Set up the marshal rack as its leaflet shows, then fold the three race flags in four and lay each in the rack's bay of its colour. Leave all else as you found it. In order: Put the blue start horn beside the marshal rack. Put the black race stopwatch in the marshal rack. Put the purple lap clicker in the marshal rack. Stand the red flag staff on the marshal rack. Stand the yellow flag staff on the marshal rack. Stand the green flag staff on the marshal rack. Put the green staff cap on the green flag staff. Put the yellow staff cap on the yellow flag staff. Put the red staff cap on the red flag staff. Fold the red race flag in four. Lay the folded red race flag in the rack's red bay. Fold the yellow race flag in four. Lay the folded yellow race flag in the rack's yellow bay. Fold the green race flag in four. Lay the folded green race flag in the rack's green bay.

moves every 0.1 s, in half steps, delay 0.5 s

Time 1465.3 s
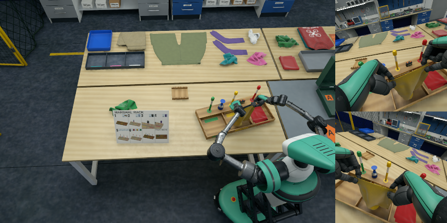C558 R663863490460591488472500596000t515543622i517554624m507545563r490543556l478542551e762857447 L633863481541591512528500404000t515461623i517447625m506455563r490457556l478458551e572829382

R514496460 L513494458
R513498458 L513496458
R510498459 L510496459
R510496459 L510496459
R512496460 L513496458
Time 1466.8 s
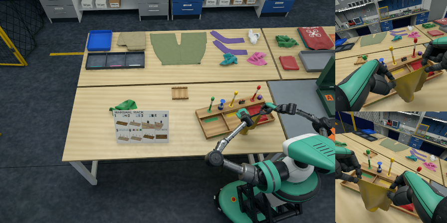C558 R669858468460591488472500596000t515543622i517554624m507545563r490543556l478542551e770857444 L639858460541591512528500404000t515461623i517447625m506455563r490457556l478458551e567826370

R486510546508500502500 L486510546508500502500e506498516
R487510544510500503500 L487510544508500502500
R489512543510500503500 L487508542510500503500
R488518540509500505500 L486516540511500503500
R485520542511500505500 L486520540511500503500
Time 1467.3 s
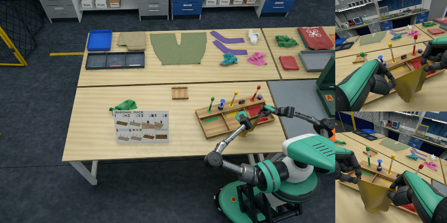C558 R669865469459591490472498596000t515543622i517554624m507545563r490543556l478542551e772859442 L639864461540591514528502404000t515461623i517447625m506455563r490457556l478458551e566829370

R485522542511500503500 L486524540511500503500
R488524540511502503500 L486524540511500503500
R489524538511502503500 L488522540511500503500
R490524539511500503500 L488522540511500503500
R492528535513500504500 L489528536514498502500
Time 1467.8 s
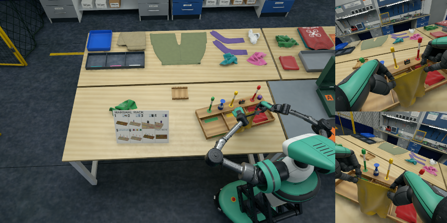C558 R665868481457590496472491595000t515543622i517554624m507545563r490543556l478542551e770861442 L636867472538590520528510404000t515461623i517447625m506455563r490457556l478458551e568830374

R493534531513500504500 L491534531514498502500e503516511
R494536527513500504500e504518495 L492536527513500504500
R493538529513500506500e502516492 L491536529513500504500
R493532529513502506500 L491534529513500504500
R492538527513502504500 L492540527513500504500
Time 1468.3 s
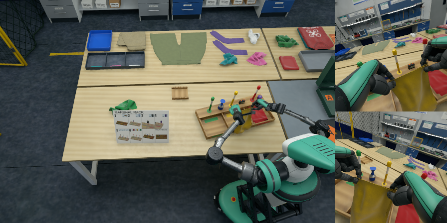C558 R662874491455589505472481594000t515543622i517554624m507545563r490543556l478542551e768864442 L632873483535589528527519406000t515460623i517447625m506455563r490457556l478458551e569834378

R491536522513500504500 L491540522513500504500
R493538517513500504500 L492540519514500502500
R495540515513500504500 L493542515514498502500
R498540514513500504500 L496542513513498504500
R499542516513500504500 L496542513513500504500
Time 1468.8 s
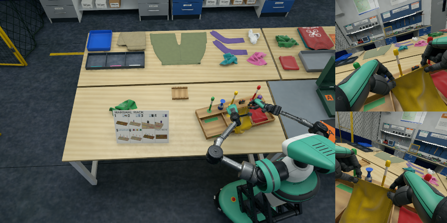C558 R660883500452586515473470591000t515543622i517554624m507545563r490543556l478542551e768869440 L630882491533586538526530408000t515460623i517447625m506455563r490457556l478458551e571839381

R500540515511500505500 L496538513513500504500
R499526510507502504500 L498524508
L499508504
hold
hold
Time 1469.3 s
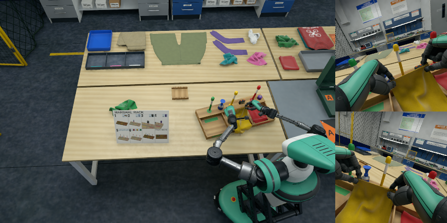C558 R658893505449583524474458587000t515543622i517554624m507545563r490543556l478542551e766875437 L628893496530583548525541413000t515460623i517447625m506455563r490457556l478458551e572848383

hold
hold
R500498508504500501500 L495498509504500501500
R497498518508500502500 L493498517506500502500
R495498524508500502500 L491498522508500502500
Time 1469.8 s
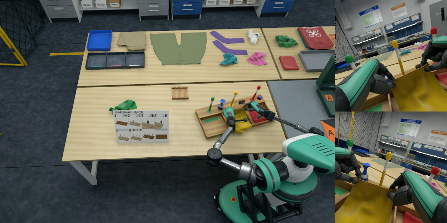C558 R658898507447580529475453585000t515543623i517554624m507545563r490543556l478542551e766879435 L628898499529580552524547415000t515460623i517447625m506455563r490457556l478458551e574854383

R494500525508500502500 L491496522508500502500
R495498524508500502500 L491498522508500502500
R496498522508500502500 L492496520508500502500
R496492520508500502500e492496506 L492494519508500502500
R497488516 L493490515
R498486514504500501500 L496486513504500501500e504494507
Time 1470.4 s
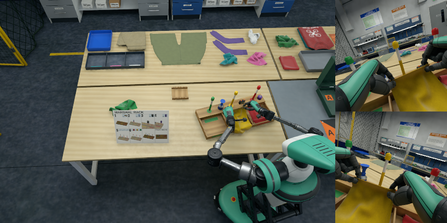C558 R657898510447578532476450583000t515543623i517553624m507545563r490543556l478542551e764880435 L627898501528579555524550417000t515460623i517447625m506455563r490457556l478458551e575856384

R498486512504500501500 L496484513504498501500e502494507
R498486512504500501500 L497486511504498501500e502496507
R499488510504500501500 L497490510504500501500e503500505
R498490508 L498490508
hold
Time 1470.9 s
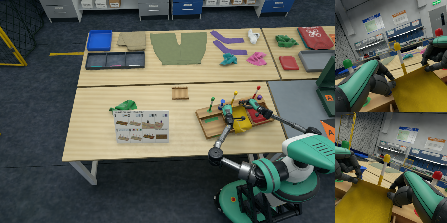C558 R655897515445576536476445580000t515543623i517553624m507545563r490543556l478542551e761879436 L626897507527576559523555419000t515460623i517447625m506455563r490457556l478458551e577858386

hold
hold
hold
hold
hold
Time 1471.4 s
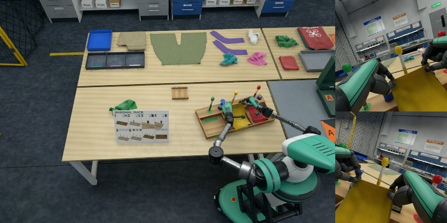C558 R654894518445574538477443579000t515543623i517553624m507545563r490543556l478542551e760878437 L625894510526574561522557421000t515460623i517447625m506455563r490457556l478458551e577857388

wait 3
R502506501 L501508498500498500500
R504516501500498500500 L503516497
R506522500 L506522495500496500500
R508522500500496500500 L506522495
R506522500 L506522493500496500500
R507522496500496500500 L507522492
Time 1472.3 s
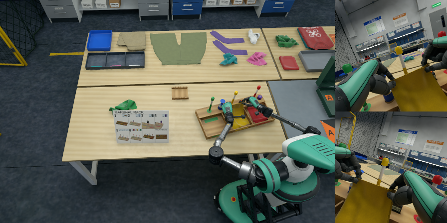C558 R654894518445574538477443579000t515543623i517553624m507545563r490543556l478542551e760879437 L625894510526574562523557421000t515460623i517447625m506455563r490457556l478458551e577857388

R508516486498496499500 L509516484498496499500
R513510477494496498500 L514510473494496498500
R515508471492496498500 L516506467494494498500
R513510470492494498500 L516508467494494498500e492494491
R512512472492496498500 L513512470493496496500
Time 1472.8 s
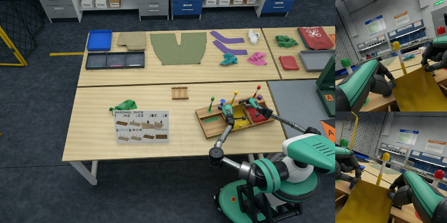C558 R655900518444574536475443578000t514543623i517553624m507545563r490543556l478542551e761880436 L626899509524575562525557422000t515460623i517447625m506455563r490457556l478458551e579861388

R511512476492496498500 L510514474491498495500
R511516476493498496500 L512516474490500497500
R511514476493498496500 L512514474492500498500
R512514474492498498500 L512514474492498498500
R511514476492498498500 L512516474492498498500
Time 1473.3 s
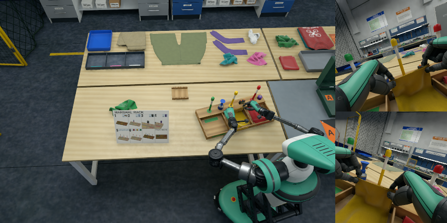C558 R658903512444577530471447580000t514543623i517553624m507545563r490543556l478542551e765879435 L630902502522577560529554421000t515460623i517447625m506455563r490457556l478458551e578862385

R510516480490498497500 L511518476492498498500
R510518482491498495500 L508520480492500498500
R509518484493500496500 L508520481493500496500
R510520482492500498500 L506520481493500496500
R510520482492500498500e510492501 L506520481492500498500
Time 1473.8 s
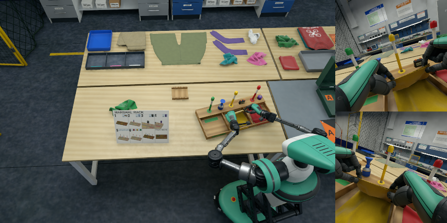C558 R661907506445580525468453582000t514543623i517553624m507545563r490543556l478542551e770878433 L633906495524580555532547418000t515460623i517447625m506455563r490457556l478458551e576862383

R508518481492498498500e510490501 L508520481490500497500
R507518485491500495500 L507520483490500497500
R506518487491500495500 L505518485490500497500
R504518487491500495500 L505520485490500497500
R505516489490500497500 L506518487491500495500e499496504
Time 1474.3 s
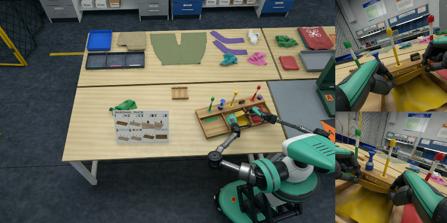C558 R664912501447583519467460585000t514543623i517553624m507545563r490543556l478542551e773878432 L635911490526583550534541415000t515460623i517447625m506455563r490457556l478458551e576863382

R504510493 L505512491
L503502497498500499500
hold
L500498500
hold
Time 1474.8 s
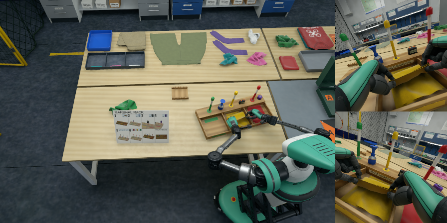C558 R665917497450586512465467588000t514543622i517553624m507545563r490543556l478542551e774877432 L637917486528586543535533412000t515460623i517447625m506455563r490457556l478458551e576863381

R501500496 L501500498
R504502493 L502502492
R505504489 L503504489
R506506487 L504506487
R505504489 L503504490
hold
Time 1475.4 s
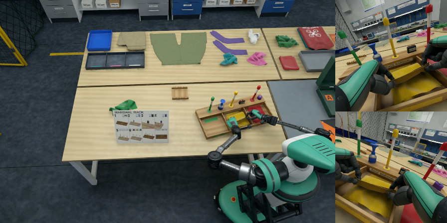C558 R666918496450586511465469588000t514543622i517553624m507545563r490543556l478542551e775877432 L637918485529586542535531412000t515460623i517447625m506455563r490457556l478458551e576863382

hold
hold
Rt505528485i506471483r499500501 Lt504469484i506529483r500500501
Rt503514494i503484493m500500503r499500503l501498502 Lt502483493i503516492m500499503r500502503l501501503
Rt501497500i500501499m500497507r500498508l500499504 Lt501500499i500499499m500501506r500502505l501503505
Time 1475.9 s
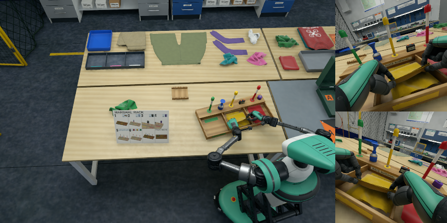C558 R667919494450586511465469588000t514543622i517553624m507545563r490543556l478542551e776877431 L638919483529586542535531412000t515460623i517447625m506455563r490457556l478458551e576864381

Rt500491502i498507501m500499506r500499506l500498505 Lt500506501i499493501m500502509r500502508l500502504
Rt500490502i497507501m500500506 Lt500508501i499492501m500501507
Rt500491502i498506501m500500503r500500502l500500502 Li499493501m500500505r500500504l500500502
R501498498t500492500i499506500m500500502r500500502l501500502 L501498498t500507501i499494500r500500502
R499494496t500494500i499506500m499500502 L502494494t500506500i499494500
R499494496m499500502r500500502l500500502 L502492494l500500502
R501496496i500502500r500499501l500500502
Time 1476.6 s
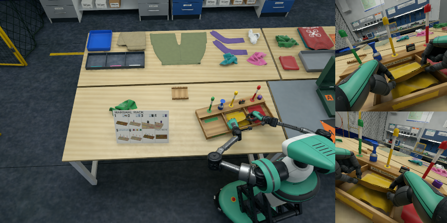C558 R667919494450586511465469588000t515540623i517556624m507543569r490541562l478540555e776877431 L638919483529586542535531412000t515461623i516445624m506456569r490460561l479461555e576864381

Rm500500501
Ll501500501
hold
R498496499 L500498500
R499490496498500499500 L501490496498502499500
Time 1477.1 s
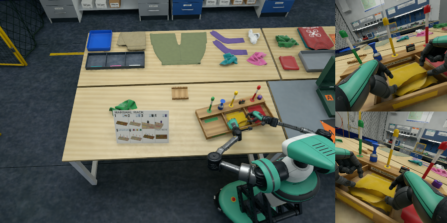C558 R667918493450586511465469588012t515528624i515566625m506544573r490541565l479539558e776877431 L638918482529586542535531412012t515472624i515435625m507456574r490460566l478461558e575864380

R503482490496500499500 L502482492496502499500
R503478489495500496500 L503476490496500499500
R504474487495500496500t500499500i500502500 L504472487494500498500t500501500i500499500
R513462485492502498500 L499462481491500495500
R522450482489502497500t500498500 L493450473489502495500t500502500i500498500e480458484
R525442478487502496500 L489442467487502496500
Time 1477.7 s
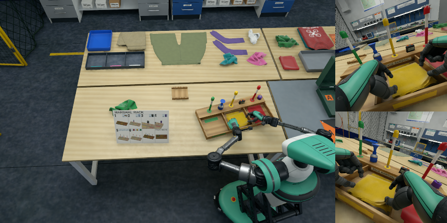C558 R667917493450586510465470589012t515527624i515566625m506544574r490540566l478539560e777877431 L638917481530586541534530411013t515473624i515434625m507456574r490460566l479461559e575863380

R526444476485502493500t500498500i499502500 L488442465487504496500t500502500i500498500
R537450474488504490500 L482448461485504500500i500498500
R546452472491504489500t500498500i500503500 L475452459486504504500t500502500i500497500
R552452472493504488500t500498500i500502500 L470454453486504506500i500498500
R553452470493504488500t500497500i500502500 L467456448486502506500t500503500i500498500
